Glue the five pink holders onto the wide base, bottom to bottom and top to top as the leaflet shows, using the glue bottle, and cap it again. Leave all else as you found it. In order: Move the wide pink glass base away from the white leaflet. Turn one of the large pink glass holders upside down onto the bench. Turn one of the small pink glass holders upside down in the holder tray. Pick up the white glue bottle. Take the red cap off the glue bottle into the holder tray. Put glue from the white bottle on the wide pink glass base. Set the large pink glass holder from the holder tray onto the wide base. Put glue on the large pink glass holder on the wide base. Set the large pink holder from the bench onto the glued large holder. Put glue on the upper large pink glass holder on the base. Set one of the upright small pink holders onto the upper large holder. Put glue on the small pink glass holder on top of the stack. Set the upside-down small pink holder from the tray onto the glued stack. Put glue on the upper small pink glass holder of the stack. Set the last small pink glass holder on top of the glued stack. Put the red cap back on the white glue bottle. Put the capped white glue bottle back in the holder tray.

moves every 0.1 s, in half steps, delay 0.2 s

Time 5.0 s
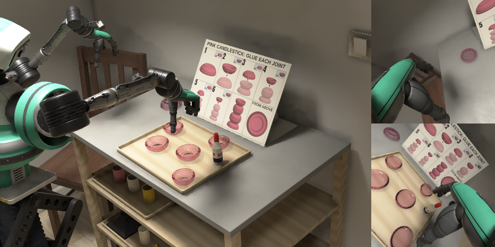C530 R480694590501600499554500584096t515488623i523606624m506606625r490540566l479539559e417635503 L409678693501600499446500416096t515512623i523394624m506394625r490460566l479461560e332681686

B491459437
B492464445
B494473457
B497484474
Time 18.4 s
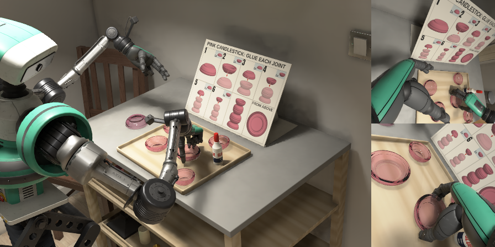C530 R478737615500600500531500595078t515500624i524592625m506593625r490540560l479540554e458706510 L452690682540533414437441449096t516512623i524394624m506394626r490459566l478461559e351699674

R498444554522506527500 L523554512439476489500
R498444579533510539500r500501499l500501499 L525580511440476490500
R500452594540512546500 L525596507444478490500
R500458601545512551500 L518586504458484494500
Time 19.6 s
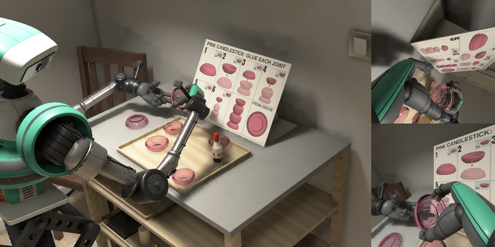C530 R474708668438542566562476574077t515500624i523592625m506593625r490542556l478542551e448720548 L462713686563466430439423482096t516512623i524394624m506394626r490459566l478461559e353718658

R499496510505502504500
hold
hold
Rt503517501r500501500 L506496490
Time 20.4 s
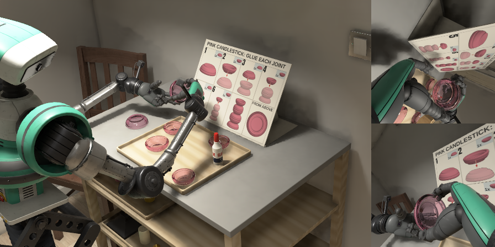C530 R473707672437534569565476572078t516500624i523592625m506592625r490543556l478542551e446720552 L464712683563466430439423482096t516512623i524394624m506394626r490459566l478461559e353719657

L530484463e508496498
R500498500 L522488474e504494503
L514490483e501494506
Le500496504
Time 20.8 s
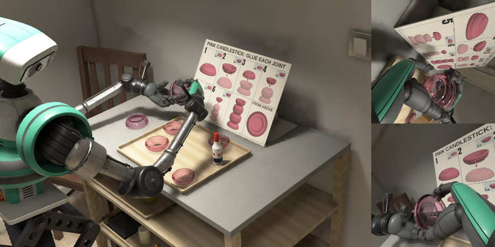C530 R473707672437534569565476572078t516500625i523592625m506592625r490543556l478542551e446720552 L471709675563466430439423482096t516512623i524394624m506394626r490459566l478461559e354718657

hold
Rt500518501
hold
Lt500497501i500503501m500503500
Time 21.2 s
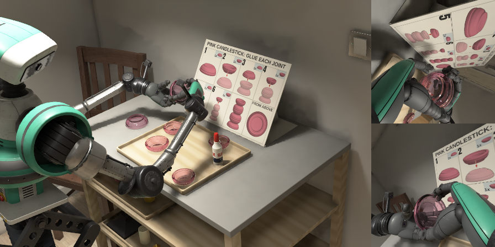C530 R473707672437534569565476572078t516500625i523592625m506592625r490543556l478542551e446720552 L472708674563466431439423482096t516512623i524394624m506394626r490459566l478461559e354718658

Lt499492501i500508501m500509500
Lt499488501i500511501m500512500
Lt500488501i500512500m501511500
Lt500489500i500510500m501511500
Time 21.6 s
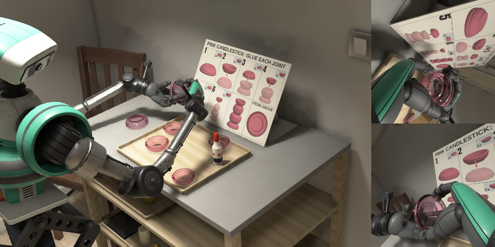C530 R473707672437534569565476572078t514500625i523592625m506592625r490543556l478542551e446720552 L472708674563466431439423482087t515504624i523403626m506402626r490459566l478461559e354718658

Rt503518501i500490501 Lt500496501i500500501m500501500
Lt500489502i500502501m500503500r500500497l501500498
L500498500t501482502i499506501m500506500
Lr500500497l501500497
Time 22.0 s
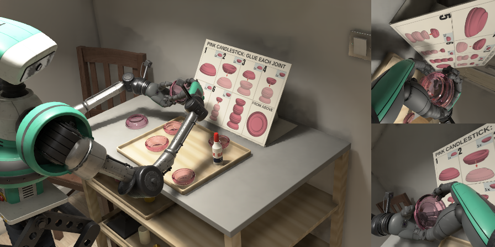C530 R473707672437534569565476572078t515500625i524592625m506592625r490543556l478542551e446720552 L472708674563466431439423482082t515502624i524405626m506405626r490459566l478461559e354718658

Li499508501m500508500r500500497
Ll500500498
Lr500500497l500500498
Lr500500497l500500498
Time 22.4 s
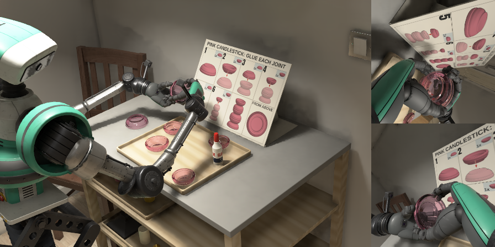C530 R474707672437534569565476572078t515500625i524592625m506593625r490543556l478542551e446720552 L472708674563466431439423482080t515500625i524406626m506405626r490459562l479461556e354718658

hold
Lr500499497l500499498
hold
hold
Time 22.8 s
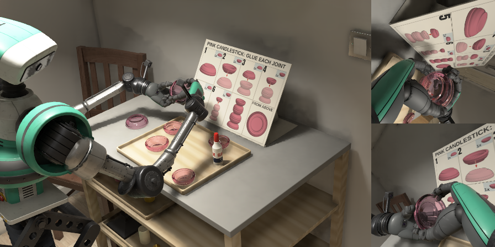C530 R474707672437534569565476572078t515500625i524592625m506593625r490543556l478542551e446720552 L472708674563466431439423482080t515500625i524406626m506405626r490460559l479460554e354718658

Rt501509501i500494501m500496500 Lr499499499l500499499
R500498500t501500500i500499500m500499500
Rt500499500i500501500m500501500
R500496500t500499500i500502500m500502500 Lr500499499l500499499
Rt500499500i500502500m500503500
R502498499t500498500i500503500m500503500
R503498498t501492499i500507500m500509500r500498503l500498503
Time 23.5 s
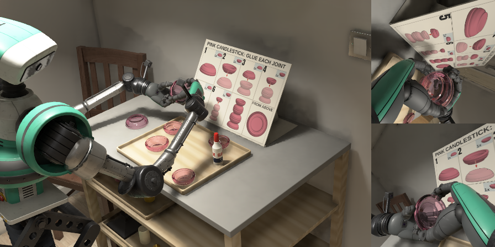C530 R474706672437534569565476572082t515498624i524594625m506594625r490543556l478542551e446720552 L472708674563466431439423482080t515500625i524406626m506405626r490458556l478458551e354718658

R508496493t501491499i500507500m500510500r500497504l500499503 L497498499
R513492486i500505500m500508500r500498507l501498505 L492502507
R519488476i500504499 L479508516503502501500
R527486462493498492500t499500500r500500504l500500503 L453516526519506505500
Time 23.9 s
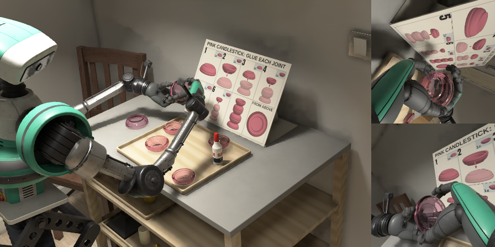C530 R474706672437534569565476572096t515490624i524602625m506603626r490541559l478541553e447719552 L472708674563466431439423482079t515500625i523406626m506405626r490457556l478458551e354718658

R526490453485496481500l500500503 L427522529538512511500
R505504465471492466500r500500502l500500502 L413522528553518514500
R478524485460488454500r500500502 L411520525562522516500
R463532496456486447500l501500501 L412518522564522517500
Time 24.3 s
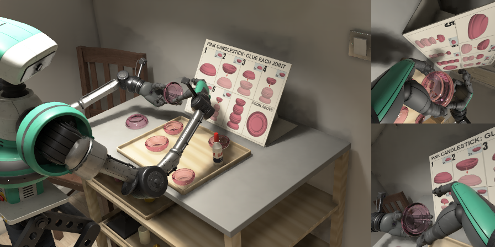C530 R480704665438542567563475574096t515488623i524604625m506606625r490540564l478540557e450717547 L463712678561478424441424474079t515500625i523406626m506405626r490457556l478458551e348717661

R461536496456486447500 L414518518564522517500
R461534496454488448500 L418516517565524518500
R461534499454488446500l500499501 L420512517565524518500
R459534500455488445500 L420514517564522517500
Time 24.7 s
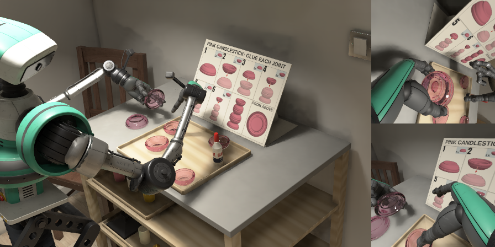C530 R473713662458581540546481587096t515488623i524604625m506606625r490540566l479540559e458708547 L443719683547527416444436448079t515500625i523406626m506405626r490457556l478458551e332712671

R459536500457488448500 L420518513564522517500
R468530500465490458500e506472536 L420518513564522517500
R477520499474492471500e504478528 L421520510564522519500e427464513
R487510498487496485500 L419520511564522519500
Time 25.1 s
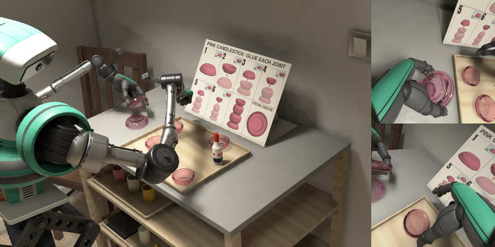C530 R466721660490599509533495594096t515488623i524604625m506606625r490540566l478539560e460702554 L425724687529568433441458431079t515500625i523406626m506405626r490457556l478458551e318706675

L417520508564522517500
L411524509564522517500
L409526510560522517500
L426522507547518515500
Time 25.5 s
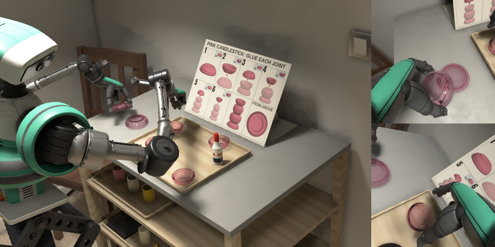C530 R465723660500600500531500595096t515488623i524604625m506606625r490540566l478539560e460701556 L407729691511594469433484427079t515500625i524406626m506405626r490457556l478458551e300697675

L449514503534512511500
L473506501517506506500t500484501
hold
L500498500500500500500
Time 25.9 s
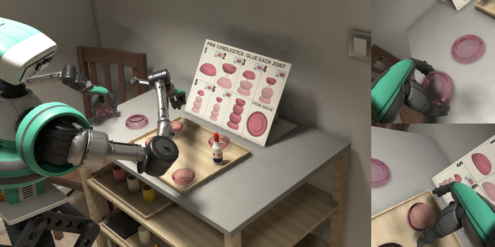C530 R464723660500600500531500595096t515488623i524604625m506606625r490540566l478539560e460701556 L393734693501600500426500433079t515500625i524406626m506405626r490457556l478458551e288687674

hold
R500502500t500502501i500497501m500497500 L500500500
R498518501t500504501m500495500 L498510501
R496538500 L497520499
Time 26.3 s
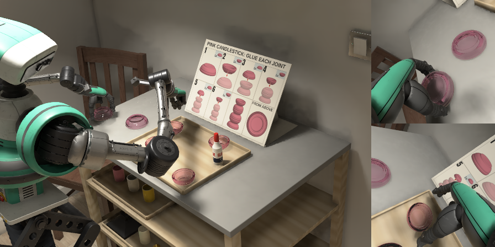C530 R465723660500600500531500595096t515488623i524604625m506606625r490540566l478539560e460701556 L393734694500600500426500433079t515500625i524406626m506405626r490457556l478458551e288687674

R496556500t500505501i500501500m500499500 L497526499
R499562498t500509502i500498500m500498500r500500498l501500498 L498526501
R500544500t500501501i500501500m501500500r501500500l501500500 L498520501
R502522499t500498500i500499500m500499500r500500501 L497512499
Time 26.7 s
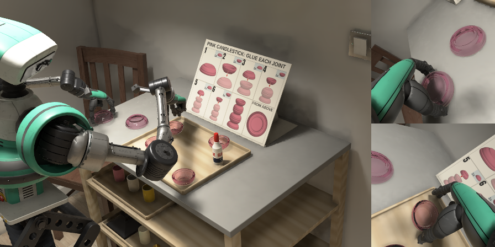C530 R464732660500600500531500595093t515494624i524602626m506602625r490540566l478539560e459703555 L392738694500600500426500433079t515500625i524406626m506405626r490457556l478458551e288688673

R501506497r500500501l500500501 L499504498
Ri500499500
L500500500
Rt500499500
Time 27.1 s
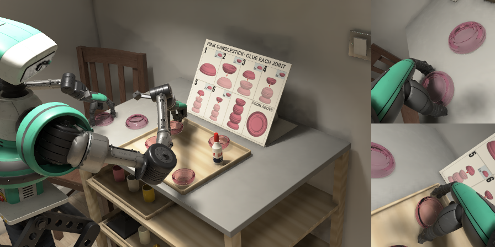C530 R464737660500600500531500595092t515493625i524600626m506601625r490540566l479539560e458706553 L392741694500600501426501433079t515500625i524406626m506405626r490457556l478458551e288689673

Rt500501500i500498500m500498500 Lt500488501i500506501m500506500
R500500500t500507500i500492500m500492500 L500500500500500500500t500496500i500502500m500502500
R500502500t500510500i500489500m500488500 Lt500501500i500499500m500499500
Ri500490500m500488500 Lt500501500i500498500m500498500
Ri500490500m500488500 Lt500501500i500498500m500497500
Rt500495500i500501500m500501500r500500499 L500498500t500502500i500497500m500497500
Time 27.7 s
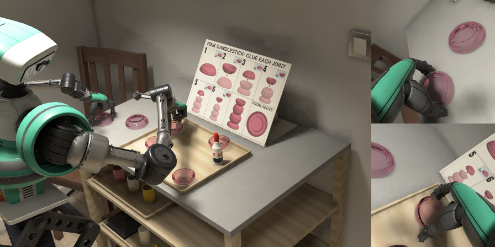C530 R464737660500600500531500595077t515499625i524591626m506591625r490540566l479539560e458706553 L392741694501600501426501433082t515502625i524405626m506405625r490457556l478458551e288689673

Rt500500501i500501500m500500499r500500497l500501498 Lt500506499i500496500m500492500r500501501l500501501
Rt500503501i500501500l501500497 L499494498t500508499i500493499m500490500r500503503l501502504
Rt501511501i500494500m500494500r500500497l501500497 L499490498t500507499i500494499m500493500r500502506l500501503
Rt501510500m500494500r500500497l501500497 L500500500r500501504l501502505
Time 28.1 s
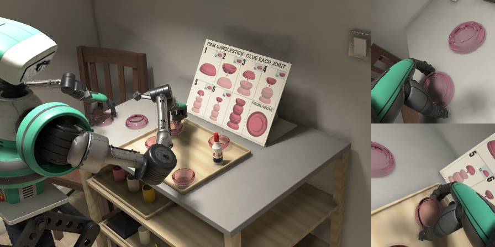C530 R464737660500600500531500595075t515498626i524589626m506588625r490540565l479539559e458706553 L392741694500600501426501433092t515506624i524400626m506398626r490458556l478458551e288688673

Rt500509500i500494500m500493500r500500497 Lr500500503l500500503
Rt500510500m500493499r500500497l500500498 Lt500501500r500500502l500500503
Rt499512500i499494500m500492499r500500497l500500498 Li500498499r500500502l500500502
Rt500513500i499493500m500492499l500501498 Lr500500502
